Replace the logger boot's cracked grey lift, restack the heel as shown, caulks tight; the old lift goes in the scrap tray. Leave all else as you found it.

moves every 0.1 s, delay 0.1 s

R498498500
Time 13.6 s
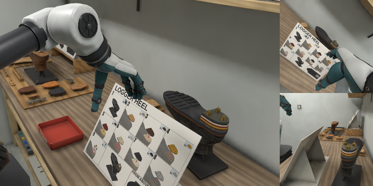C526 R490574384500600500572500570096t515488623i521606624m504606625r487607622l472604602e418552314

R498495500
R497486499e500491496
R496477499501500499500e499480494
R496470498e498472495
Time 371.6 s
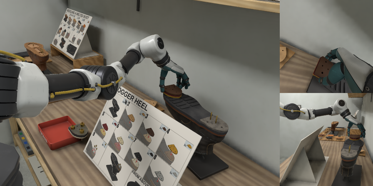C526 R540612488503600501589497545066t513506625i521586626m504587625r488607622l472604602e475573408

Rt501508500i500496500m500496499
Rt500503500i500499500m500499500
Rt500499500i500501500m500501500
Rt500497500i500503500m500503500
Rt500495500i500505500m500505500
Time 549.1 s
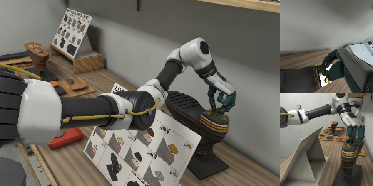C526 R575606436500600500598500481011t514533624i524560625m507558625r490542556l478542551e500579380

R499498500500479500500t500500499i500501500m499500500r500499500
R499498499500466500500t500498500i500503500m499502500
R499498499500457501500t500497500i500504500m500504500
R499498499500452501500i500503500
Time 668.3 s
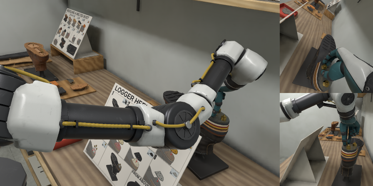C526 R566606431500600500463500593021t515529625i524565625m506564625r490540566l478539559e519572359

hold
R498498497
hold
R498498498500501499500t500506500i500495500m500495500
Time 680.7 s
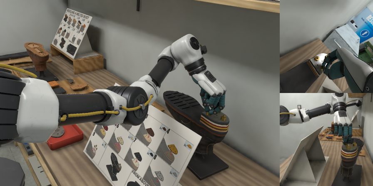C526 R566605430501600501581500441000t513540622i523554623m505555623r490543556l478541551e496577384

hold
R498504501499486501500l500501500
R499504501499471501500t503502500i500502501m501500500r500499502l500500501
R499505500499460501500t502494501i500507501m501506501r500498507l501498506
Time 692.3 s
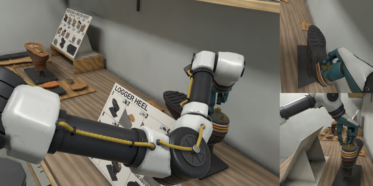C526 R566607430500600499510501600021t515528625i524564625m506565625r490540566l478539559e523581343

R498498500501463500500
R497498500500469500500
R496498499500480500500
hold
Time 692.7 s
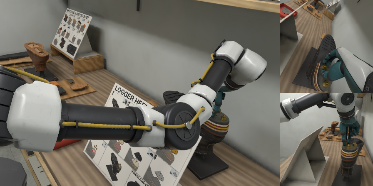C526 R566606431500600500459500591021t515528625i524565625m506565625r490540566l478539559e520573359

hold
hold
hold
Rt500506500i500496500m500495500
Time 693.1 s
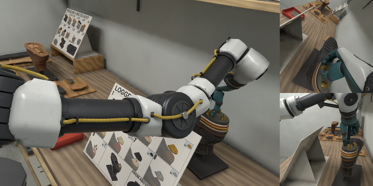C526 R566606431500600500452500588021t515528625i524565625m506565625r490540566l478539559e519570362

R498498499500502500500i500495500
Rt500507500m500495500
R498498498500503500500t500501499i500495500m500496500
R498498498500505500500t500505498i499499499m500498499
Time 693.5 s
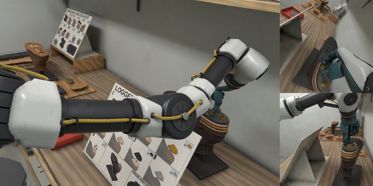C526 R566606431500600500454500589012t515533625i524561625m506560625r490540566l478539559e519571361

R498498498500509499500t500510497i499496499m500496498r500500498l500501498
R499498497500519499500t501515495i499495498m499494497r500500497l501501497
R499498498500529500500t501514496
R498498498500537500500r500500497l501501498
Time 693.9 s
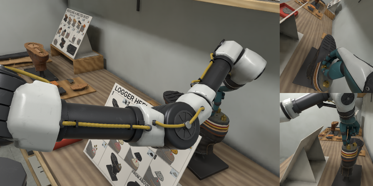C526 R566607431501600499467501594008t515535624i524559625m506559625r490540564l479539558e521575355

R498498499501541500500r500500497l500500498
R497498499501543500500i498494498l500500498
R498498499501545500500r500500497l500500498
R498498500500547500500
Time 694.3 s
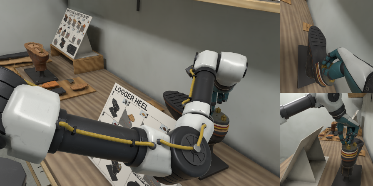C526 R566606430500600500521500598009t514535624i524560625m506559625r490540561l479540555e523581341

R499498500500551500500t502513496r500500497l500501498
R499498500500555500500
R499498500500558500500
R499498500500560500500r499501499l500501499
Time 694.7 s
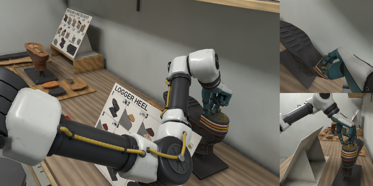C526 R566606430500600500580500561010t515535624i524560625m506559625r491540558l479541552e515591349

R499498499499559500500
R499498499499556500500
R499498499499550500500r500501499l500500499
R499498499499545500500
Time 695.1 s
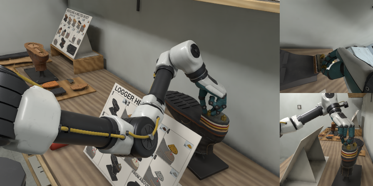C526 R566606431500600501599500484009t515534625i523559625m506558625r490541557l478542552e500590372

R499498498499532500500
R498498498499516500500i499494498r500502499
hold
hold
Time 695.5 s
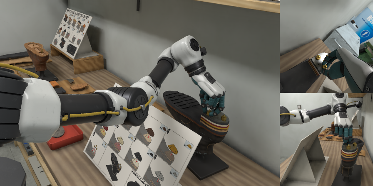C526 R566606431500600500581500441009t514534625i523559625m505558625r490542556l478542551e496578384

R499498498500487500500t502511497i499496499m500496499
R499498498500472500500t501504499i500499500m500499500
R499498498500460500500t500499500i500501500m500501500r500499500
R500499498500454500500t499497500i500503500m500504500
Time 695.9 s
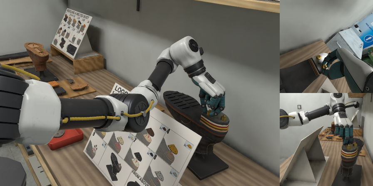C526 R566606431500600500590500456010t515534625i524560625m505558625r490543556l478542551e497583380

R499499499500449500500t499495500i500505500m500506500
R498498499500447500500i500504500m500504500
R498498499500446500500i500501500m500502500r500500501l500500501
R498498500500447501500m500501500r500499505l501499504
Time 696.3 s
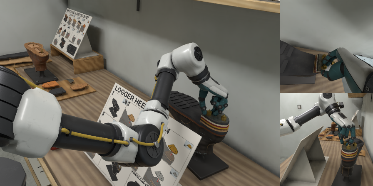C526 R566607430501600500597500522020t515529625i524564625m505563625r490542556l478542551e506594361

R497498500500447501500i500499500m501501500
R497498500500447501500i500501500r500499505l501499505
R497498500501449501500i500501500r500499505l500499504
R498498501501453501500t500501499
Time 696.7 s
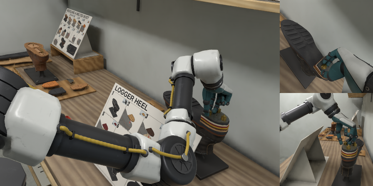C526 R566607430501600499557501582020t515528625i524564625m506564625r490541561l479540555e519587343

R498498501501455501500l501499502
R499498500501455501500r500500502
R499498499501457501500l501500501
R498497500501462500500l500500501
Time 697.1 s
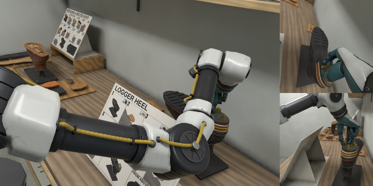C526 R566607430501600499497501600020t515529624i524565625m506564625r490540565l479539558e522579345

R497497500500468500500
R497497500500479500500
R496497499
R498498497500498499500
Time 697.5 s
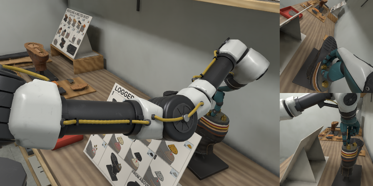C526 R566606431499600500453500588020t515529624i524565625m506564625r490540566l479539559e519570362

hold
R498498498
Rt500504500i500495500m500495500
R497498499500501500500
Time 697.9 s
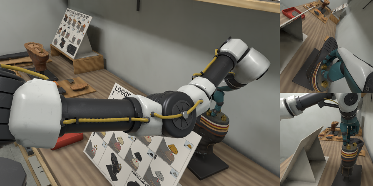C526 R566606431500600500452500588020t515529624i524565625m506564625r490540566l479539559e519570362

R497498498500502500500i500495500m500495500
R498498498500503500500t501500500i500499500m500500499
R498498498500504500500t501505499i500498499m500499499r500500499l500500499
R498498498500505500500t501506498i499498499m500498499r500500497l501500497
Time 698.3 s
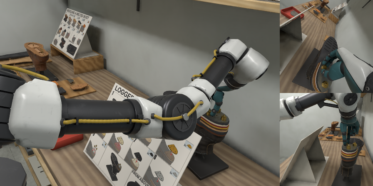C526 R566606431500600500454500589014t515531624i524560626m506560625r490540566l479539559e519571361

R499498498500511499500
R499498498500522499500t501507498i499497499m500496499r500500497
R499498498500532500500i500496499r500500497l500500498
R498498498500539500500t501508499l500500498
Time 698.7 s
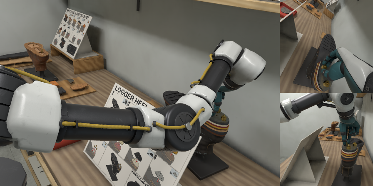C526 R566607431501600499470501595012t515533624i523560625m506559625r491540563l479539557e521576354

R498498499501542500500t501508498i499495498m499496498r500500497l500501498
R498498499501545500500t501509497i499494498m499494497r499500497l501501498
R498498499501546500500t502510497l500501498
R498498500500548500500r500501497l500501498
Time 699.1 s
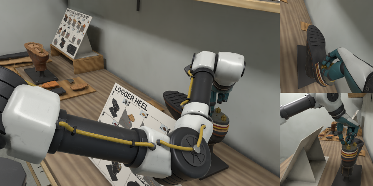C526 R566606430500600499526500597010t514534624i524559625m506559625r490540560l479540554e523582340

R498498500500551500500i498494498r500501498
R499498500500556500500m500495498l500501498
R499498500500559500500r500501499
R498498499500559500500
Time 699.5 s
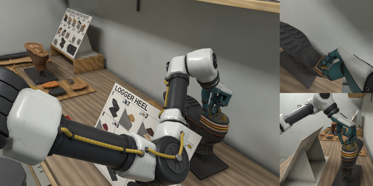C526 R566606430500600500583500555010t515533624i524559625m506558624r490541557l479541552e513592350

R498498499499557500500
R499498499499555500500t501510497r499501499
R498498499499549500500
R498498499499542500500
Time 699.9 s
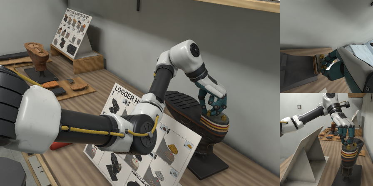C526 R566606431500600501598501478010t515533624i523559625m506558624r490542556l478541551e499589373

R498498498499528500500
hold
hold
hold
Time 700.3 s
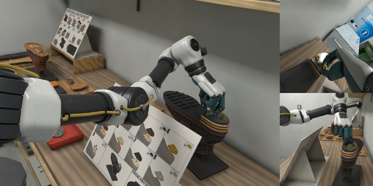C526 R566606431500600500581500441010t514533624i523559625m506558624r490542556l478542551e496578384

R498498498500487500500t501506498i500497499m500498499
R499498498500473500500t500501500i500499500m500499500
R499498498500460500500t499498500i500501500m500502500
R499498498500454500500t499497500i500503500m500504500
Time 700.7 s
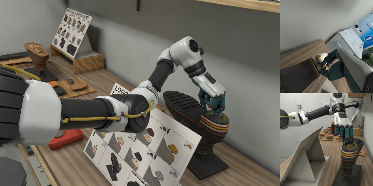C526 R566606431500600500590500456011t515532624i524559625m506558624r490542556l478542551e497584380

R499498499500450500500
R499498499500447500500
R498498500500447500500i500502500m500502500r500499502l500499501
R498498500500447500500m500502501r500499504l500499504
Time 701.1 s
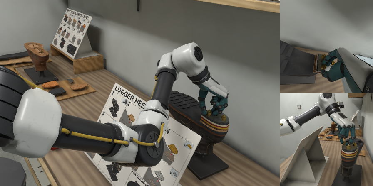C526 R566607430500600500597500522017t514530624i524562625m506562624r490542556l478542551e506593361

R498497500501447501500t501499500i500502500r500499505l501498505
R498497500501447501500r500499506l501498505
R498497500501449501500m500501500r500500502l501500502
R499498500501452501500r500500502l500500502
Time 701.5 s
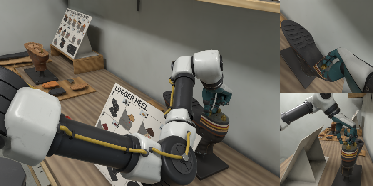C526 R566607430501600499557500582020t515529624i524564625m506564625r490541561l478539556e519587342

R499497500501455501500r500500503l501500503
R499497500501457501500
R499498500500459501500
R499498500500463500500
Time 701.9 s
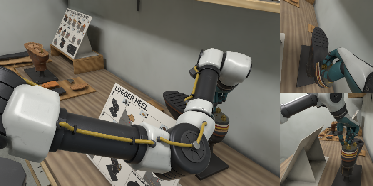C526 R566606430501600499495501600020t515529624i524564625m506564625r490541565l479539559e523579345

R498498500500468500500
R497498499500479500500
R496498499500491500500
R498497497500498499500
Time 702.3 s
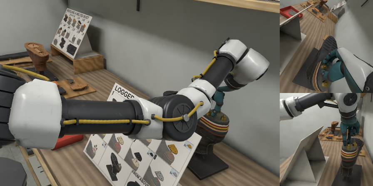C526 R566607431500600500454500589020t515529624i524564625m506564625r490541566l479539559e519571362

hold
hold
R497499499500501500500t500504500i500497500m500496500
R497499500500502500500
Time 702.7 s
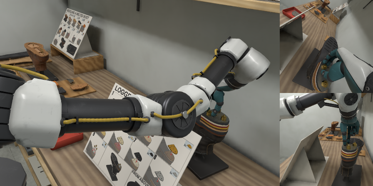C526 R566606430500600500452500588020t515529624i524564625m506564625r490541566l479539559e519570362

R497498499500503500500i500496500
R498498498500503500500t500498500i500496500m500496500
R498498498500504500500i500496500
R499498498501508500500t500501500i500501500m501500500
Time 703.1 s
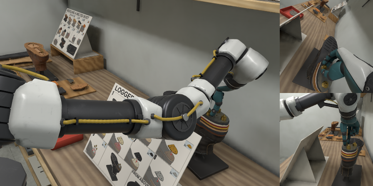C526 R566607431500600499455501589013t515531624i524560625m506560625r490541566l479539560e519571361

R499498498500519499500t501510498i499498499m500498499r500500499l500500499
R499498497500530499500t502518495i498494498m500495497r500500497l500500497
R498498498500538500500t502519493i498491497m499492496
R497497499501541500500t502517494r500500497l501500497
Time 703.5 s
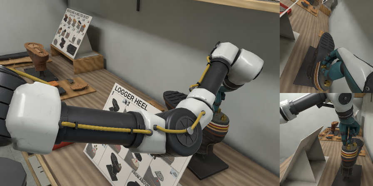C526 R566607431501600499478501598009t515535623i524559625m506558624r490541565l479539558e521577351

R497498500501543500500i499492497m500491496r500500497l501501498
R497498500501545500500l501501498
R497498500501547500500r500500497l500500498
R498498500500551500500l500500498
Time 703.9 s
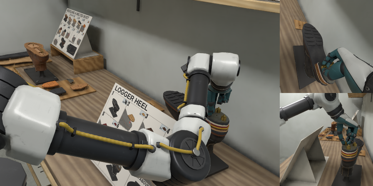C526 R566607430501600500537500593007t514536623i524559625m506558625r490541561l479540555e522583340

R498498501500555501500
R499498501500559501500m499491496r500501497l500501498
R499498501500559500500
R498498500499558500500
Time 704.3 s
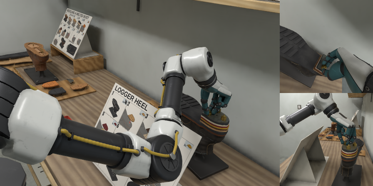C526 R566606430500600501590500543009t514534624i524559625m506558625r490541559l479540553e510593354

R498499500499556500500t504518493m500493496r500501499l500501499
R498498500499552500500
R498498499499544500500
R498498499499532500500t505518494r499501499
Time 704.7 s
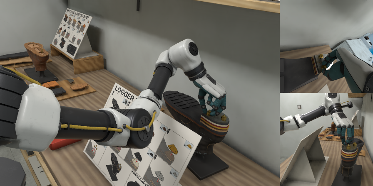C526 R566607431500600501594500467009t513534623i524558625m506558624r490542557l478541551e498587377

R498497499499516500500
hold
Rt507518494m499491496
R498498498500500501500
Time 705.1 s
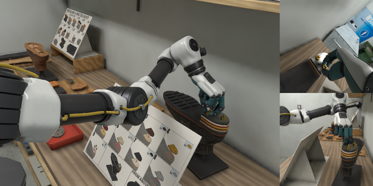C526 R566607431501600500581499441009t513534623i524558625m506559624r489543556l478541551e495578384

hold
hold
R499498499500487501500t505514496i498494498m500494498
R499498499500473501500t502505499i499498499m500498499
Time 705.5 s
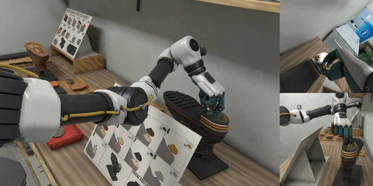C526 R566607431501600500581500441009t513534623i524558625m505558624r489543556l478541551e495578384

R499498498500460500500t500499500i500501500m500501500
R499499499500453500500t499497500i501503500m500504500
R499499499500449500500m500504500
R499498499500447500500i500502500m500503500
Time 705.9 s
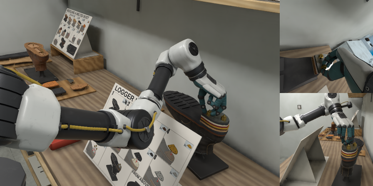C526 R566607431500600500599500486013t515532624i524561625m505559624r489543556l478541551e500590372

R498497499500446500500m500502500r500500501
R497497499500446500500t500499500i500501500r500499504l501499503
R497498499500446501500i500501500r500499502l500499501
R497498500500447501500m501501501r500500503l500499502
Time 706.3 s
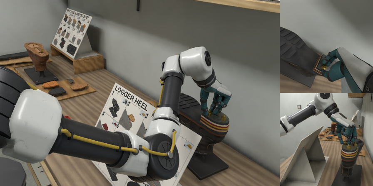C526 R566607430501600500583499556017t514530624i524563625m505562624r490542557l478541552e513592351

R498498500500450501500i500501500m501502501r500500502l500500502
R499498500501453501500r500500503
R499498500501456501500t501500500r500499504l501499504
R499498500501456501500i499501500m500501500r500499504l501499504
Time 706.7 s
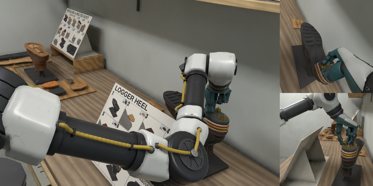C526 R566607430501600499527501596019t514530624i524564625m506564625r490542561l478540555e522582341

R499498500500457501500t501499500r500499504l501499504
R498498500500462500500
R497498500501468500500
R497498499501479500500
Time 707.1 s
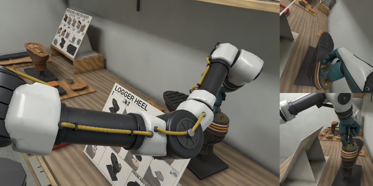C526 R566607430500600499469501595020t515529624i523564625m506565625r490541565l479539559e521576354

R496497499500490500500
hold
hold
hold
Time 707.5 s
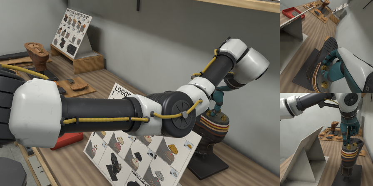C526 R566606431500600500452500588021t515529624i523565625m506565625r490540566l479539559e519570362

Rt500504500i500497500m500496500
hold
Ri500497500m500496500
R498498498500501500500t500499500i500497500m500495500
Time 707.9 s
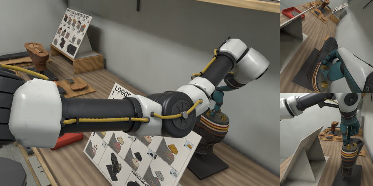C526 R566606431500600500452500588016t515531624i523562625m506562625r490540566l479539559e519570362

Ri500497500
R498498498500502500500i500496500
R498498498500503500500t500503500i500501500m500499499
R498498498500505500500t500508498i500499499m500497498r500500498l500500498
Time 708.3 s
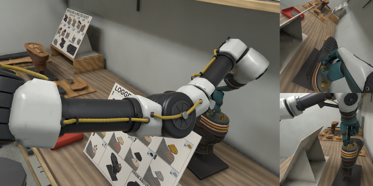C526 R566607431500600500453500588014t515530624i523559625m506558626r490540566l479539559e519571362

R498498498500508500500t501509498i500498499m500496498r500500497l501500497
R498497498501511499500t501509498
R498497498501518499500t501510497i499496499m500494498r500500497l501501497
R498498498500524500500t501511497m500493497r500500497
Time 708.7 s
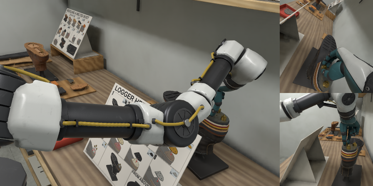C526 R566607431500600500463501593011t515532624i524559625m506558625r490540563l479539557e520574357

R498498498500532500500t502511496i499495498l500500498
R498498498500538500500t504513496i499494498m499491496r500501497l500500498
R498498498501541500500t505515496i499493498m499490496l500500498
R498498498501542500500t506516495m499488495r500501497l500501498
